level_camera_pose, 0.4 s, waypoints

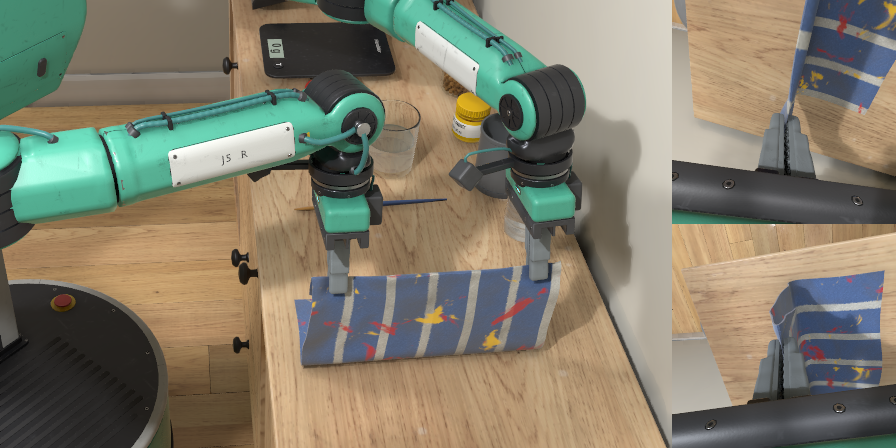R 44 845 893, 2 98 -19, -14 19 97, 2. L 277 844 926, 12 98 -17, -13 19 97, 2. Camera 1788, 3 65 76, 100 -5 0
R511711473502598481486519597002 L569711482512598483487519597002

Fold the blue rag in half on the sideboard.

R512716468503597477486523596001 L570716476513597480486522596001
